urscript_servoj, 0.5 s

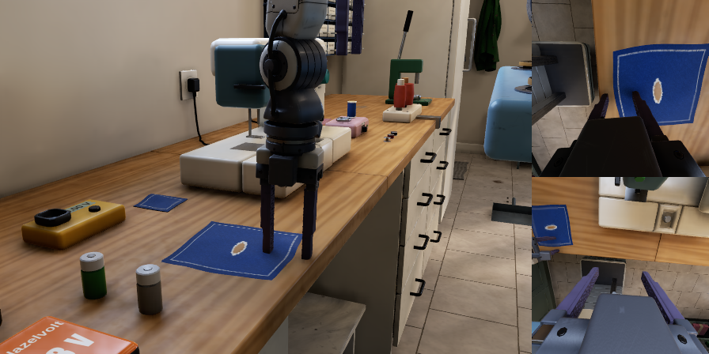R joints -1 6 121 0 53 1, 605 -177 272, 0 0 -100, 0 -100 0, 80. L joints -12 46 129 -4 3 112, 599 116 13, 3 0 -100, 99 10 3, 44. Torso joints 740. Camera 357 694 285, 41 -87 -27, -90 -43 -1
servoj([-0.0243, 0.1106, 2.1088, -0.0001, 0.9218, 0.0234]) # right
rq_move(0) # right
servoj([-0.2152, 0.8006, 2.2594, -0.0671, 0.0550, 1.9566]) # left
rq_move(115) # left
set_torso([0.740])

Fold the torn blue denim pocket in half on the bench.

servoj([-0.0244, 0.1106, 2.1076, -0.0001, 0.9235, 0.0235]) # right
servoj([-0.2152, 0.8055, 2.2581, -0.0693, 0.0512, 1.9583]) # left
rq_move(124) # left
